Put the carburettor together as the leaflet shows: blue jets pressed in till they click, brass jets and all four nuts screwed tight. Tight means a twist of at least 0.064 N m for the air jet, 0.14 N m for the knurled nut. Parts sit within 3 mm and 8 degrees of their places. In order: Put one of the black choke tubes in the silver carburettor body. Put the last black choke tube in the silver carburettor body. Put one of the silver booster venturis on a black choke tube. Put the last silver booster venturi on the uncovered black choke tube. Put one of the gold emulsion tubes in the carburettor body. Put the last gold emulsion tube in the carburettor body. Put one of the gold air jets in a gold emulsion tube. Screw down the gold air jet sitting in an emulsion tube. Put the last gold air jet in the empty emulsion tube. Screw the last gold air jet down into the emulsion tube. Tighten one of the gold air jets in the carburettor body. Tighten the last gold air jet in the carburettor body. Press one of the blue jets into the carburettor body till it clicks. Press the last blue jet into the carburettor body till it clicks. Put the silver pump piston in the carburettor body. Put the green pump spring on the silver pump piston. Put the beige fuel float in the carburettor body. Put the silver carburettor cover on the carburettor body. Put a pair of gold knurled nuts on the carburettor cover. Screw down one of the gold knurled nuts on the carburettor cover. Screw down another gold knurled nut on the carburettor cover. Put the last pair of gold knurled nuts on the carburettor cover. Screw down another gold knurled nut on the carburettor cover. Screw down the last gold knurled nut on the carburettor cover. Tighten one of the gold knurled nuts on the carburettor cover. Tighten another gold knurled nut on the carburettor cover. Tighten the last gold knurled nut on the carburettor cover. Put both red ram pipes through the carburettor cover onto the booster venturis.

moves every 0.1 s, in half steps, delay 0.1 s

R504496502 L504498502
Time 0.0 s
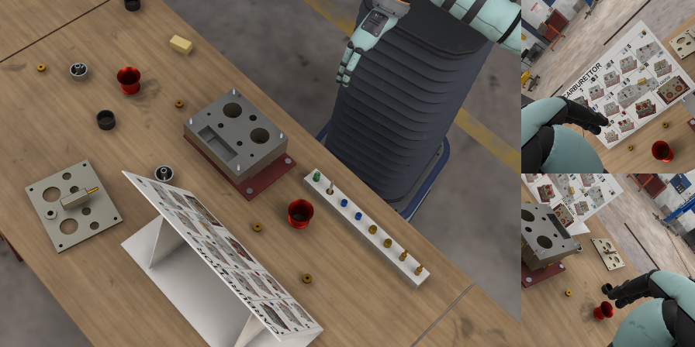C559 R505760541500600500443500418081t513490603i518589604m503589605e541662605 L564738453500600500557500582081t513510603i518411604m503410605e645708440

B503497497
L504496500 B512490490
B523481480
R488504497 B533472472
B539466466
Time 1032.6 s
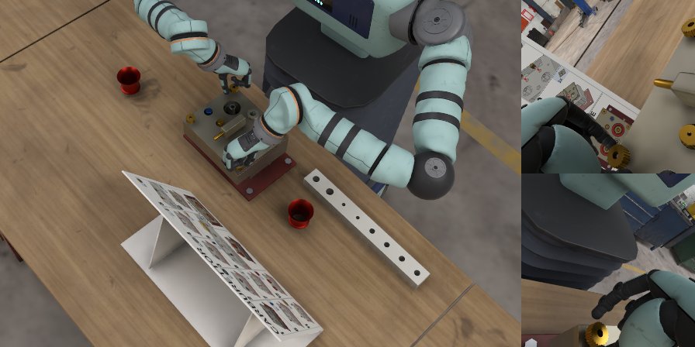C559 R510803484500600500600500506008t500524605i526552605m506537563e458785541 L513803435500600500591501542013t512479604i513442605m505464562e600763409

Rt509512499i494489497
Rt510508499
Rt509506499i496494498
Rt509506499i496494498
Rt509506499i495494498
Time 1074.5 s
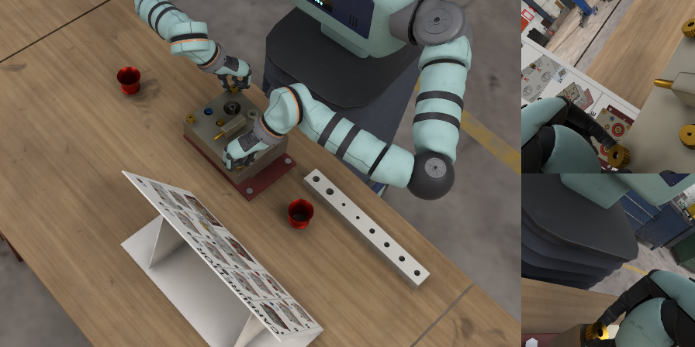C559 R510803484500600500600500506009t513523605i513552606m506538559e458785541 L513803435500600500591501542013t512479604i513442605m505464562e600763409

Rt496497500i503503500
Rt491500500i509500500
Rt487504500i512496500
Rt488507500i510494500
Rt495508499i504493499
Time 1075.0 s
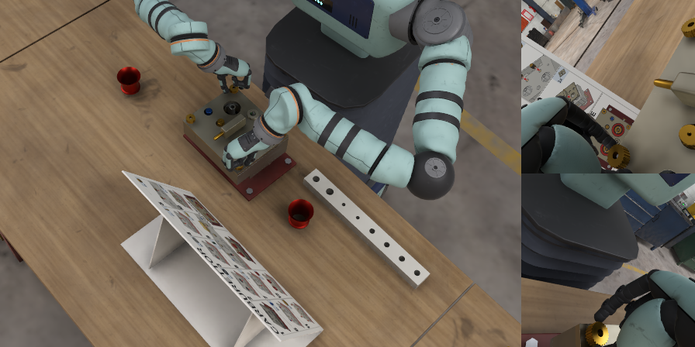C559 R510803484500600500600500506011t503522605i523553606m506538559e458785541 L513803435500600500591501542013t512479604i513442605m505464562e600763409

Rt504510499i498491498
Rt509511499i494489497
Rt510507500
Rt509506499
Rt509506499i495493497
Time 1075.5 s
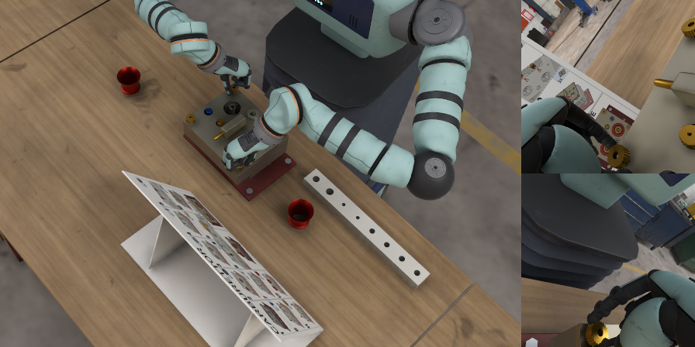C559 R510803484500600500600500506001t503528605i523546605m506538559e458785541 L513803435500600500591501542013t512479604i513442605m505464562e600763409

Rt509507498
Rt510507498i495493496
Rt510508497i495492496
Rt509508497i495493496
Rt508507497i496494497
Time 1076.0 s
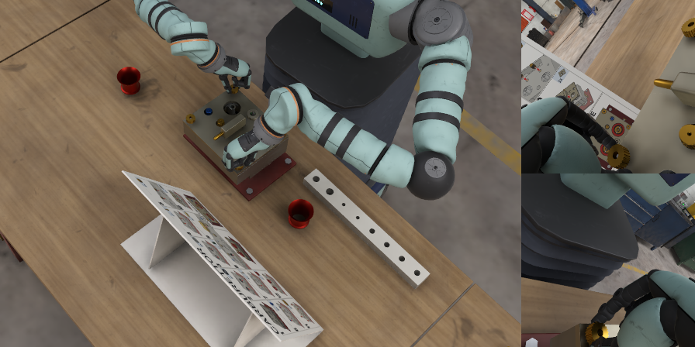C559 R510803484500600500600500506002t509528604i517547605m506538559e458785541 L513803435500600500591501542013t512479604i513442605m505464562e600763409

Rt507508497
Rt503497500i498503501
Rt502495501i499506501
Rt501493500i499507500
Rt498495500i501505500
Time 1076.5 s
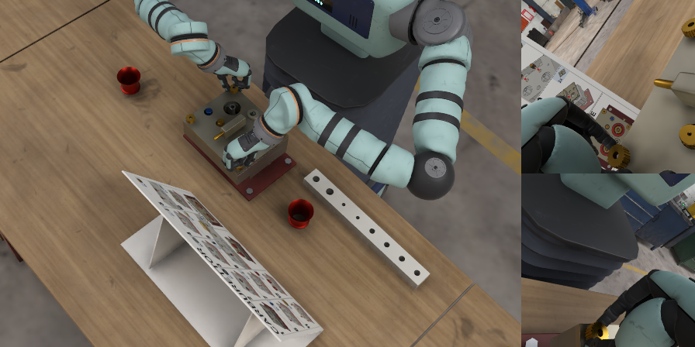C559 R510803484500600500600500506010t514523604i513552605m506538559e458785541 L513803435500600500591501542013t512479604i513442605m505464562e600763409

Rt493498500i506502500
Rt488502500i511498500
Rt488506500i512494500
Rt492507500i507493500
Rt500509500i500492499
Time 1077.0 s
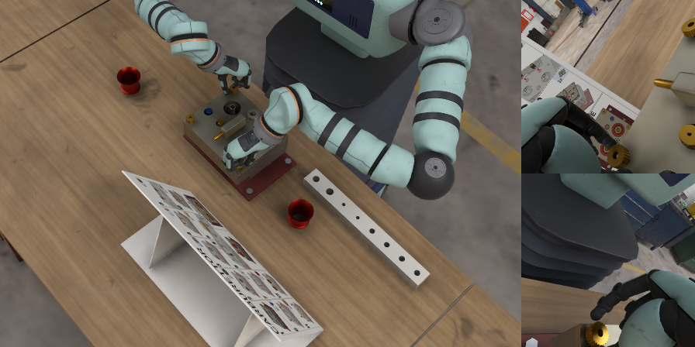C559 R510803484500600500600500506007t500524604i526550605m506538559e458785541 L513803435500600500591501542013t512479604i513442605m505464562e600763409

Rt507511499i495490497
Rt509511499i493489497
Rt509506500i495493498
Rt509506499
Rt510506499i496493497
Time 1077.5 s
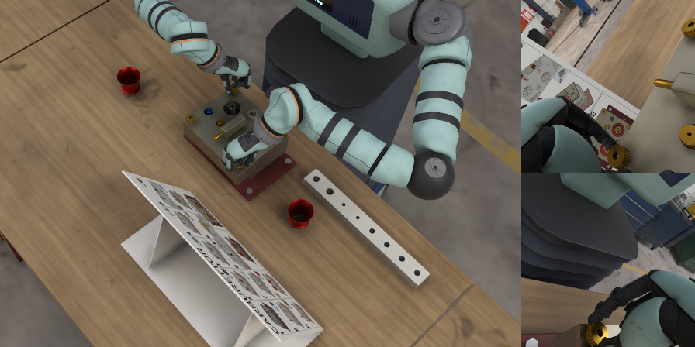C559 R510803484500600500600500506001t503528605i522546605m506538559e458785541 L513803435500600500591501542013t512479604i513442605m505464562e600763409

Rt510507498i496493496
Rt510508497i495493496
Rt510508497i495492496
Rt510509497i495492496
Rt510510497
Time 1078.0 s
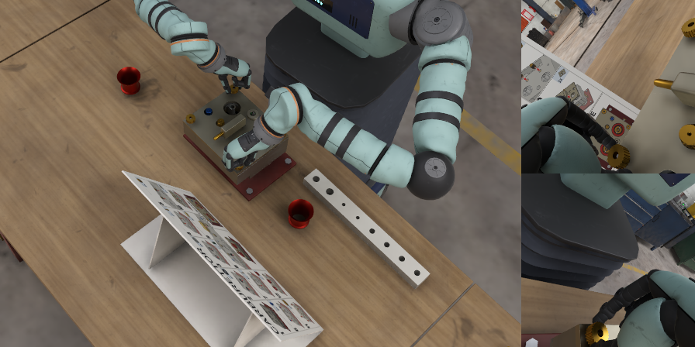C559 R510803484500600500600500506006t508525604i516549605m506538559e458785541 L513803435500600500591501542013t512479604i513442605m505464562e600763409

hold
Rt504498500i498502500
Rt504495500i499505500
Rt502495500
Rt497498500i504503500
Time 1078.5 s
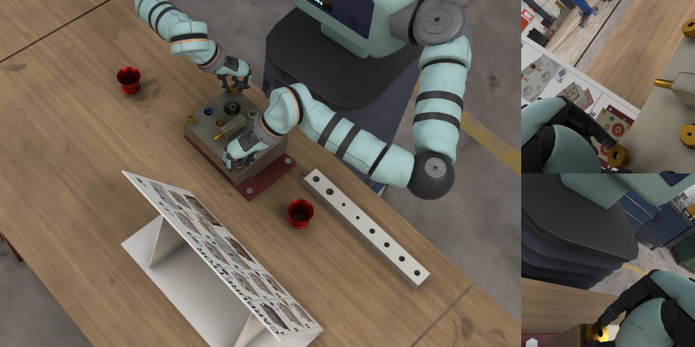C559 R510803484500600500600500506012t513521605i513554605m506538559e458785541 L513803435500600500591501542013t512479604i513442605m505464562e600763409

Rt490501500i509499500
Rt487505500i512495500
Rt490507500i509493500
Rt497508499i503493499
Rt505510499i497491498
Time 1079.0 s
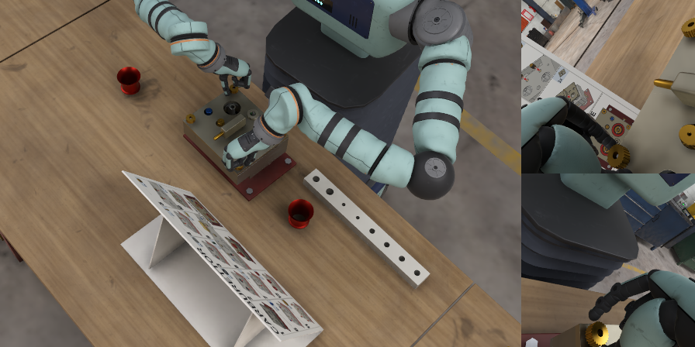C559 R510803484500600500600500506005t500526605i525548605m506538559e458785541 L513803435500600500591501542013t512479604i513442605m505464562e600763409

Rt509511499i494489497
Rt510507500i495492498
hold
Rt509506499i495493497
Rt509507498
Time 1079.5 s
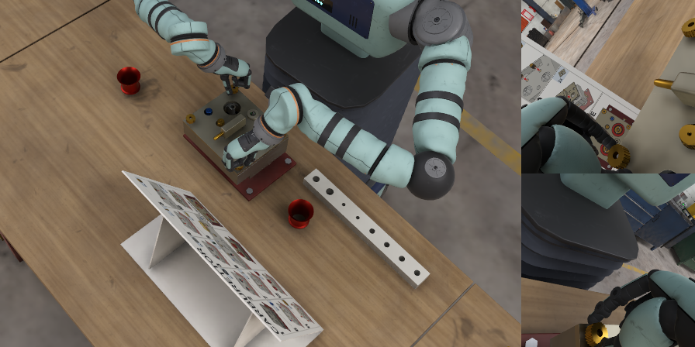C559 R510803484500600500600500506001t503528605i522546605m506538559e458785541 L513803435500600500591501542013t512479604i513442605m505464562e600763409

Rt510507497i495493496
Rt511507497i495493496
Rt512508497i495492496
hold
Rt512510498i498491497
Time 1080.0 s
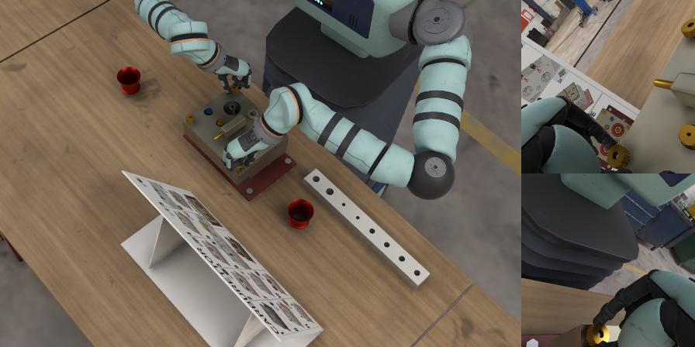C559 R510803484500600500600500506005t505526604i516549605m506538559e458785541 L513803435500600500591501542013t512479604i513442605m505464562e600763409

Rt509509498i499492497
Rt508503499i498497498
Rt508496500i498504499
Rt507494501i499505500
hold
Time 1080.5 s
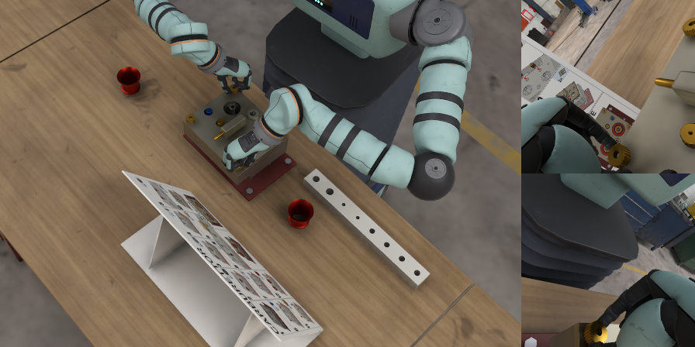C559 R510803484500600500600500506011t512522604i513553605m506538559e458785541 L513803434500600500591500542013t512479604i513442605m505464562e600763409

Rt501498500
Ri501501500
hold
Ri500501500
Rt500501500i499502500m500499503
hold
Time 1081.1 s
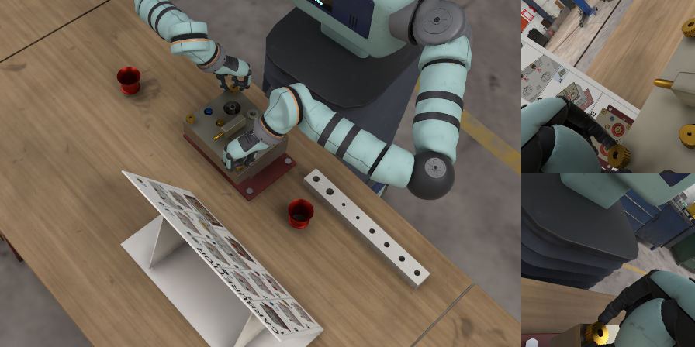C559 R510803484500600500600500506014t513520604i513556605m506537560e458785541 L513803434500600500591501542013t512479604i513442605m505464562e600763409

Ri499499500
Rt500504500i500496500
hold
Ri500496500
Rt499499500i500496500
Ri500496500
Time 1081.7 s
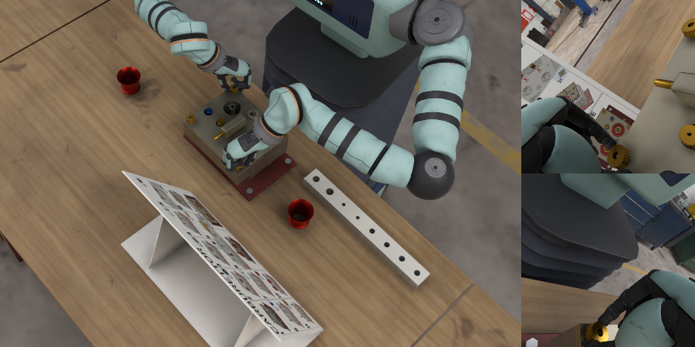C559 R510803484500600500600500506010t513522604i513552606m506537562e458785541 L513803435500600500591501542013t512479604i513442605m505464562e600763409

Rt500501500i500499500
Rt501506499i501495498m499500499
Rt501510498i502492497m500500497
hold
Rt500509498i501491497m500500497
Rm500500497
hold
Rm500500497
hold
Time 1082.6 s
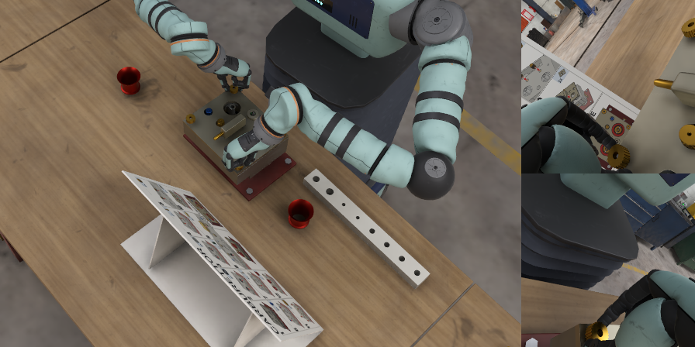C559 R510803484500600500600500505007t513524604i513551605m506537556e458785541 L513803435500600500591501542013t512479604i513442605m505464562e600763409

hold
Rm500500498
hold
hold
Rm500501498
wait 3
Rt501506498i501495498m500500501
Rt500496500i500504500m500500502
Rt499495500i501505500m500500503
Rt495497500i505503500
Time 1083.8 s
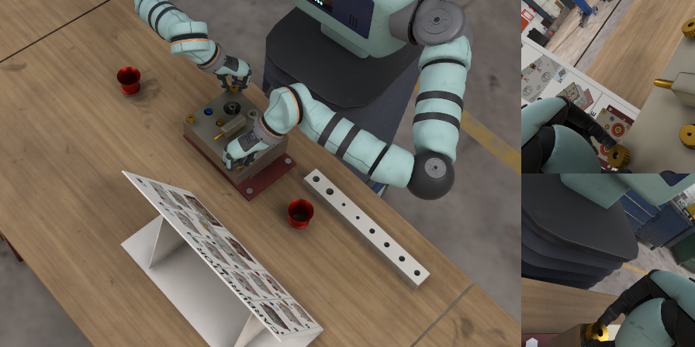C559 R510803484500600500600500506012t513522604i513554605m506538554e458785541 L513803435500600500591501542013t512479604i513442605m505464562e600763409

Rt490501500i509499500m500500502
Rt488505500i512495500
Rt491506500i509494500m500499502
Rt497508500i502493499
Rt505510499i496490498
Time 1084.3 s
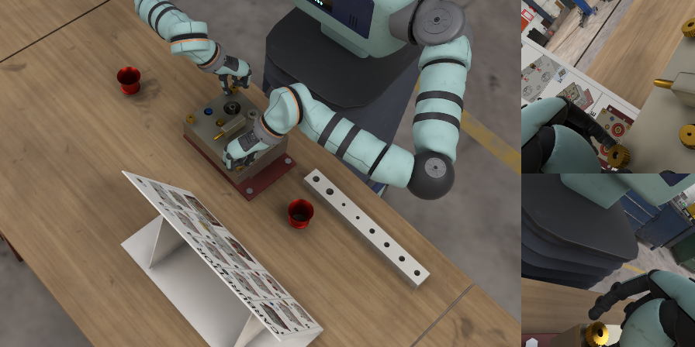C559 R510803484500600500600500506005t500526604i526549605m506537557e458785541 L513803435500600500591501542013t512479604i513442605m505464562e600763409

Rt508511499i493489497
Rt510507500i495492498
Rt509506499
Rt509506499i496493497
Rt509507498i495493496m500500501
Rt510507498i495493496
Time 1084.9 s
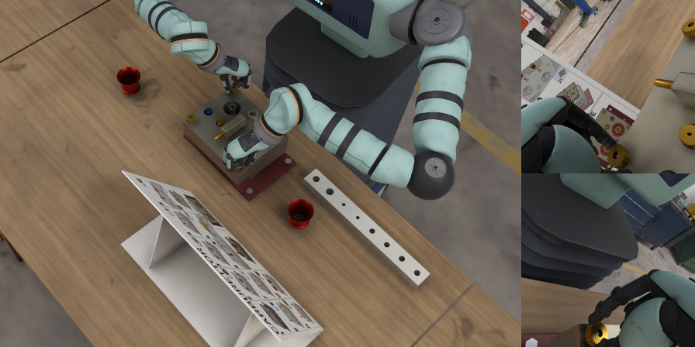C559 R510803484500600500600500506002t504527605i522547605m506537557e458785541 L513803435500600500591501542013t512479604i513442605m505464562e600763409

Rt511508497i495493496
hold
Rt512509497i497492497
Ri498491497
Rt509498501i497502501
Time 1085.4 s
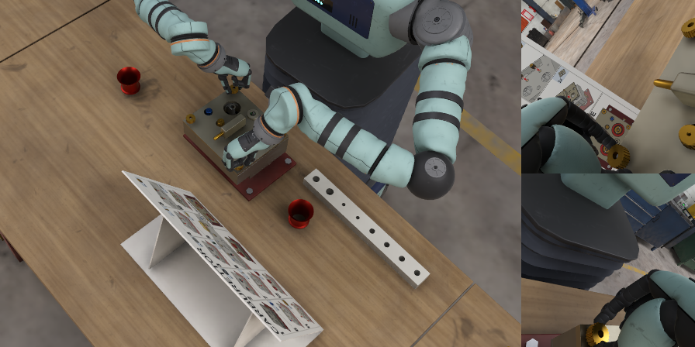C559 R510803484500600500600500506005t505526604i516549605m506537558e458785541 L513803435500600500591501542013t512479604i513442605m505464562e600763409

Rt509495501i497505500
Rt508495501i498505500
Rt501497500i502503499
Rt492500500i507501500
Rt487503500i511497500
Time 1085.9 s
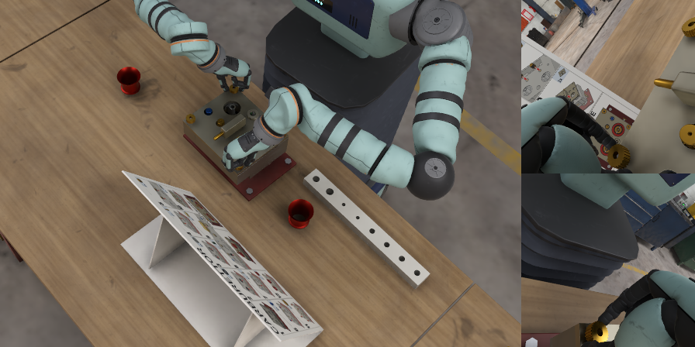C559 R510803484500600500600500506013t513520605i514555605m506537558e458785541 L513803434500600500591501542013t512479604i513442605m505464562e600763409

Rt487506500i511494500
Rt494507499i506493499
Rt502510499i499491498
Rt508511498i494489497
Rt510507500i494491498
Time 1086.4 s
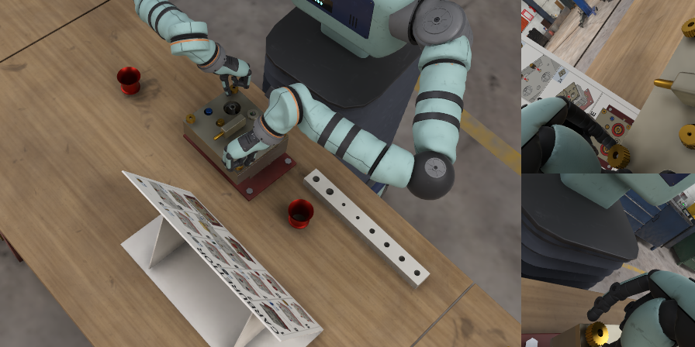C559 R510803484500600500600500506001t502528604i525547604m506537558e458785541 L513803435500600500591501542013t512479604i513442605m505464562e600763409

hold
Rt509506499
Rt509507498i495493496
Rt510507497
Rt510508497i494493496
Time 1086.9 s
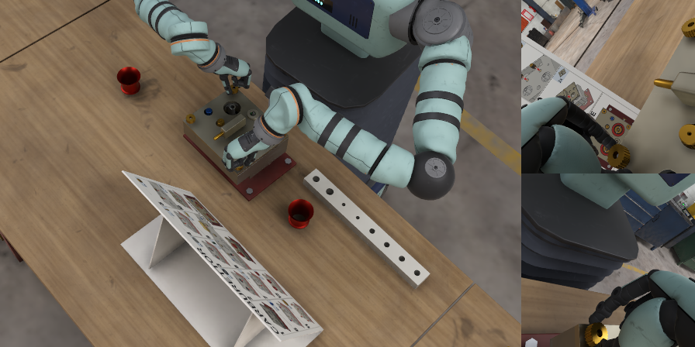C559 R510803484500600500600500506003t504527604i520548605m506537558e458785541 L513803435500600500591501542013t512479604i513442605m505464562e600763409

Rt511508497
Ri496492497
Rt511509498
Rt508509498
Rt508505499i499495498
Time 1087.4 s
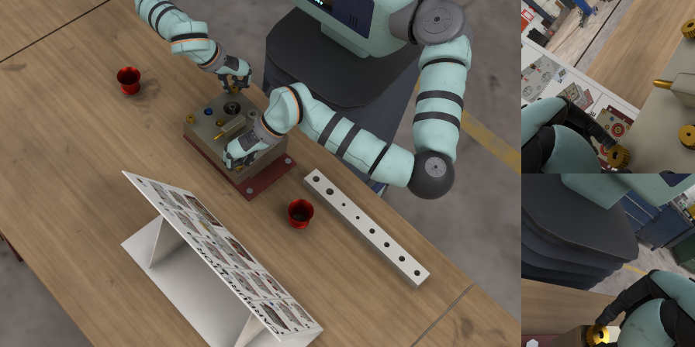C559 R510803484500600500600500506006t506525604i514550605m506537558e458785541 L513803435500600500591501542013t512479604i513442605m505464562e600763409

Rt508498500i499502499
Rt507494501i499506500
hold
hold
Rt500498500i500501500
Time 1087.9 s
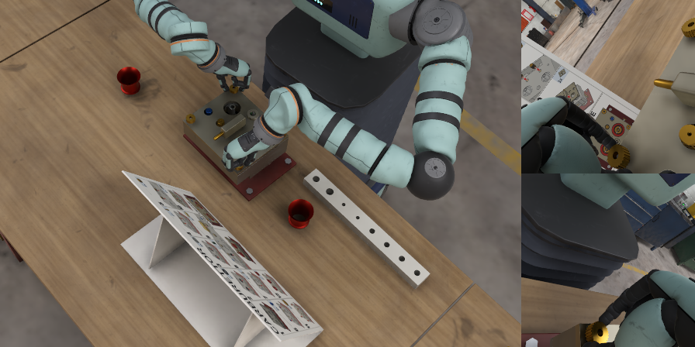C559 R510803484500600500600500506014t514520605i513555605m506537558e458785541 L513803435500600500591501542013t512479604i513442605m505464562e600763409

hold
Rt500501500
Rt499501500i500502500m500500502
Rt499502500
Rt499500500i500503500
Rt500499500i500503500m500500502
hold
R500500502t500499500
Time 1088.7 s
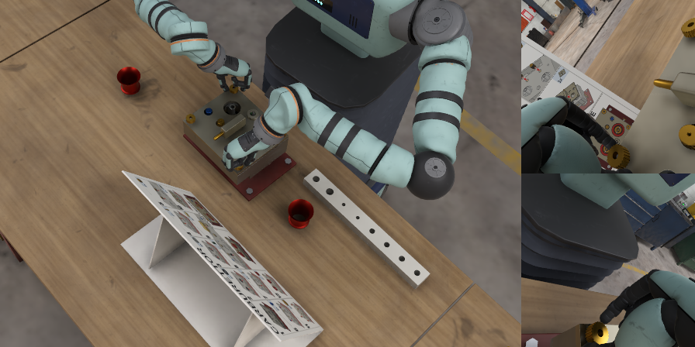C559 R510803484500600500600500506015t513520604i513559605m506537561e458785541 L513803435500600500591501542013t512479604i513442605m505464562e600763409

Rm499500501
hold
R502498502m500500501
R502500500
hold
R502498502
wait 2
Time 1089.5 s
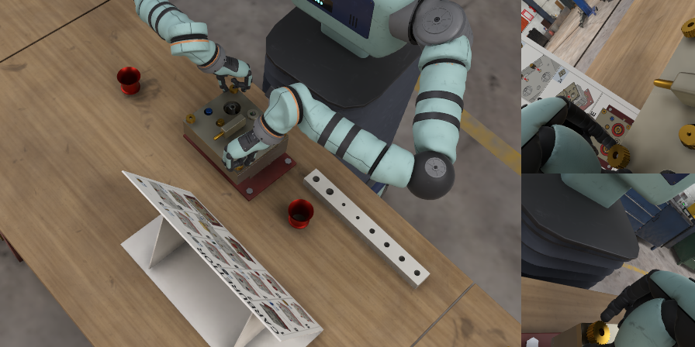C559 R510804484500600500600500506017t513519604i513560605m506537562e458785541 L513803435500600500591501542013t512479604i513442605m505464562e600763409

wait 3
Rt500501500
R500498502t500505500i500497500
hold
Rt500505500i500497500
Rt500505500i500497500
Ri500497500
Rt500505500i500496501
Rt500500499i500496500
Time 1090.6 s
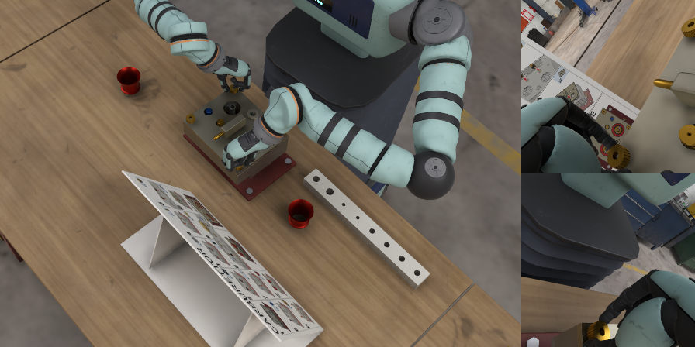C559 R509804484500600500600500506009t513524605i513555605m506537562e458785542 L513803435500600500591501542013t512479604i513442605m505464562e600763409

Ri500495500
Rt500502499
Rt501508499i501494499m500500499
Rt501512498i502491497m500500497
Rt501515496i502488495
Rm500500497
R502500502t501514496i502488496m500500497
